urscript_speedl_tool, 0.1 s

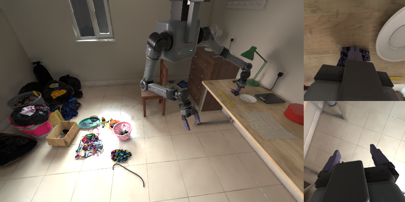R 270 644 596, 34 82 -46, -80 0 -59, 94. L 948 790 1221, 0 100 0, -14 0 -99, 2. Base. Camera 1607, 0 60 80, 100 0 0

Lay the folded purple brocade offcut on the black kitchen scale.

speedl(in_tool([0.000, 0.000, 0.000, 0.00, 0.00, 0.00]), a=5) # right
rq_move(0) # right
speedl(in_tool([-0.002, -0.003, -0.120, 0.00, 0.00, 0.00]), a=5) # left
rq_move(248) # left
set_base([0.000, 0.000, 0.00])
